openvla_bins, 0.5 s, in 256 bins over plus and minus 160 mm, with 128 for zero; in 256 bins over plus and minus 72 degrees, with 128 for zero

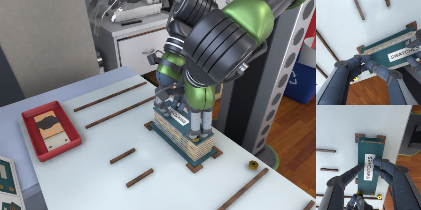R 38 8 568, 3 80 60, 69 -45 57, 20, tips 0 -19 146, 12 18 147, -12 17 146. L 82 59 490, 3 81 59, -11 -58 80, 0, tips 0 1 140, 12 -3 142, -12 -2 143. Base. Camera 446, -3 -80 -60

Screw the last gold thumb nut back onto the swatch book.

128 128 128 128 128 128 40 128 128 128 128 128 128 128 128 128 128 128 128 128 128 128 42 128 144 132 128 115 132 128 114 132 128 128 128
